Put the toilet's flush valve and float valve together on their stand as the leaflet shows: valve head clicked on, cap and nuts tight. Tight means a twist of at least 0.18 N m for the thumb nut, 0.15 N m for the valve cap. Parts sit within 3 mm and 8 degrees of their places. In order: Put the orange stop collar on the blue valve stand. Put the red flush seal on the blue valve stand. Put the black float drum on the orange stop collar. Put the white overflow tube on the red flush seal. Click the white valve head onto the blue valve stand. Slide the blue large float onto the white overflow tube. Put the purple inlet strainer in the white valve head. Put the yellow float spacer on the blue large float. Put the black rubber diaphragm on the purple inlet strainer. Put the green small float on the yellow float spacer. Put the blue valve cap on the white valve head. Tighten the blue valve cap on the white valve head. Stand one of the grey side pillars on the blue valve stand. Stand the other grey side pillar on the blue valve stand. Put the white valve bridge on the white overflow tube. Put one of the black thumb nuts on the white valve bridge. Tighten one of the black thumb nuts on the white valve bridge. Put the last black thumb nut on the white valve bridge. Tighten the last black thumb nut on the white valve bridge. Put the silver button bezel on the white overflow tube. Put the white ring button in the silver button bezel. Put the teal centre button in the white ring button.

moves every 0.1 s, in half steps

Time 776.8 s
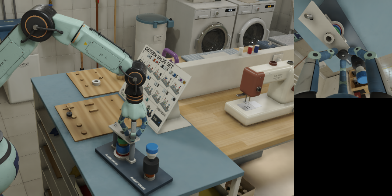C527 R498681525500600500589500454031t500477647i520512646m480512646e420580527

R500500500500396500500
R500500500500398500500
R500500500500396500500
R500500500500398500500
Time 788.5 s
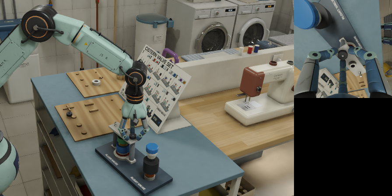C527 R498681524500600500410500543032t500476647i521512647m479512647e420580527

R498500500500498500500
hold
Rt500505500i495497500m504498500
hold
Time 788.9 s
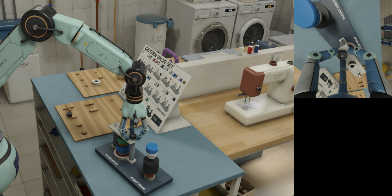C527 R498681524500600500409500540027t500478647i519511647m481511647e420580527

Rt500505500i495497500m504498500
Rt500501500i495497500m501500500
Rt500502499i497499499m502499499
Rt500506497i493496496m508496496
Rt500509496i490494494m511493495
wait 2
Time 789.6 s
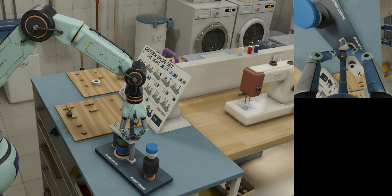C527 R498681524500600500409500540022t500481646i515509647m483510646e420580527

R500500500500504500500
R502500500500514500500
R500500500500526500500
R500502500500538500500
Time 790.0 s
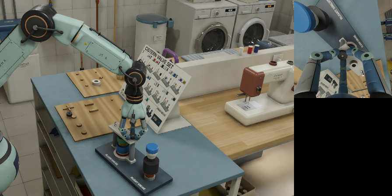C527 R498681524500600500413500550022t500481646i515509647m483510646e420580527

R500502500500552500500
R500502500500566500500
R500502500500578500500
R500502498500592500500t500509497i489494495m509492495
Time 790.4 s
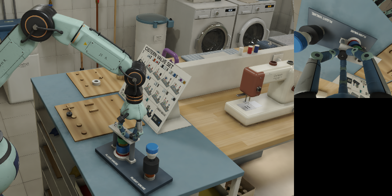C527 R497681524501600500454500589021t500481646i515509646m483511646e420580527

R500502498500600500500t500510496i488493494m511491494
R500502498500602500500t500511495i486492492m512490493
R500502498500602500500m512489493
R500502498500602500500
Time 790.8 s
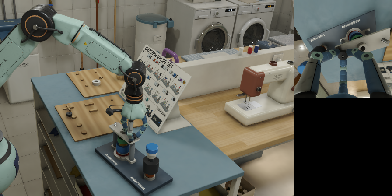C527 R497681525501600500528500596021t500482646i515509646m483511646e420580527

R500500498500602500500t500510496
R501502496500600500500
R501502496502602500500
R501502496502600500500
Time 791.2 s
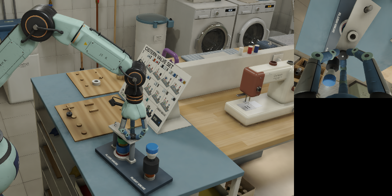C527 R498681525500600500587500550021t500482646i515509646m484511646e420580527

R499502496500602502500
R499500496500602502500
R499502496500600500500
R499502496500600500500
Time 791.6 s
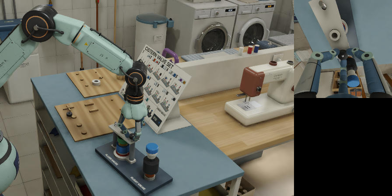C527 R498681525500600500597500476021t500482646i516509646m485511646e420580527

R496502497500602500500m510488493
R496502497500602500500
R498502498500602500500i485493492m509487494
R498502498500600500500
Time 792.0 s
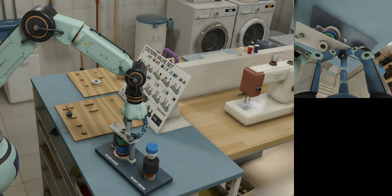C527 R498681525500600500561500421021t500481647i517507646m485511646e420580527

R498500500500600500500t500511495i483495492m507486494
R498502500500604500500
R498502500500590500500i483497492m506485494
R500500500500460500500i482498493
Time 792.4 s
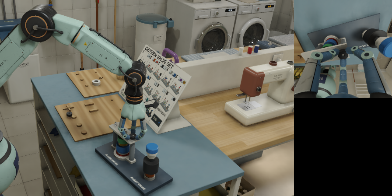C527 R498681525500600500498500400021t500481646i519505646m485507645e420580527

Ri480500492m506488495
Ri481497492m509494495
Ri484493492m512497495
hold
Rt500505498i492496497m507498498
Rt500499500i499500500m500499500
Rt500498500i501501500m498500500
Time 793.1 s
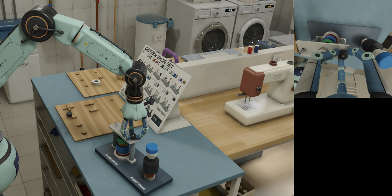C527 R498681525500600500526500404022t500481647i517509647m481504646e420580527

Rt500496500i503502500m496502500
hold
Rm498501500
Ri501501500m500502500
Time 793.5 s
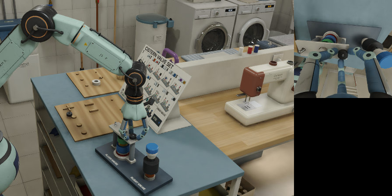C527 R498681524500600500526500403029t500477647i519511647m478506646e420580527

Ri501501500m501504501
Rm501505501
Rt500499500
Rt500505500i495497500m506500500
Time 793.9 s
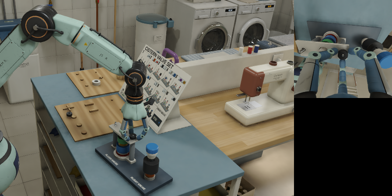C527 R498681525500600500526500403031t500477647i520512647m479511647e420580527

Rt500505500
Rt500505500i495497500m505498500
Rt500499500i499499499
Rt500510495i486492492m513492493
Rt500521489i474485483m525486484
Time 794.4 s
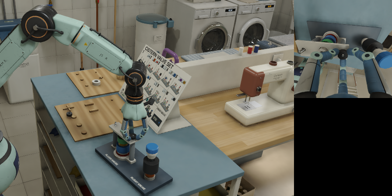C527 R498681524500600500526500403021t500481646i516509647m484509647e420580527

Rt500528484i467481474m532481475
Ri468481475
R498498500m530481476
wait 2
R498498500500502500500
R498498502500504500500
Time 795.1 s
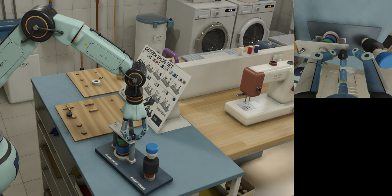C527 R498682524500600500525500403019t500482646i515510646m486510646e420580527

R498498502500506500500
R498498502500506500500
R500498502500506500500m528480477
R500498500500508500500
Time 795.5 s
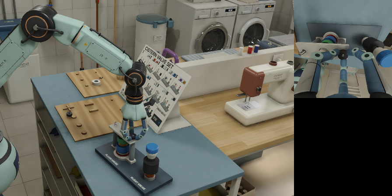C527 R498682525500600500521500402019t500482646i516509646m486510646e420580527

R500498500500508500500
R500498500500508500500
R500498500500508500500m527478477
R500498500500506500500
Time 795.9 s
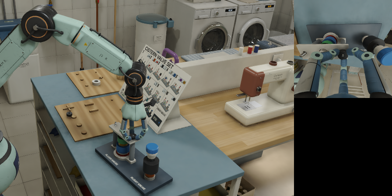C527 R498682524500600500516500401019t500482646i516508646m487511646e420580527

R500498500500506500500
hold
R502498502500504500500
Rm526477477
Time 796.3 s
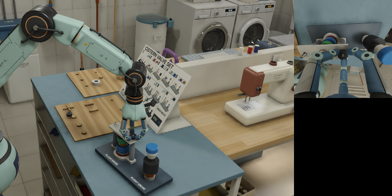C527 R498682524500600501513501401019t500482646i516508646m487511646e420580527

R502498500500504500500
hold
R502498502500504500500i467483476m525476477
hold
